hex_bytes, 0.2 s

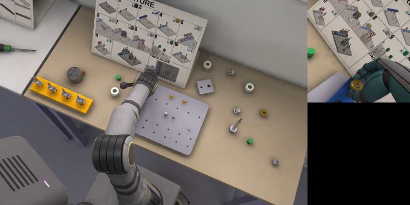R -16 1063 518, -4 100 0, 23 1 97, 21, tips 11 25 104, 19 58 104, 3 59 106. Base. Camera 1126, 1 93 38, 100 -1 0

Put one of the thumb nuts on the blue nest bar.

7FF7FC7F87F67ED8DCEF780B8487F87FC7F48058117CE7EE800800800
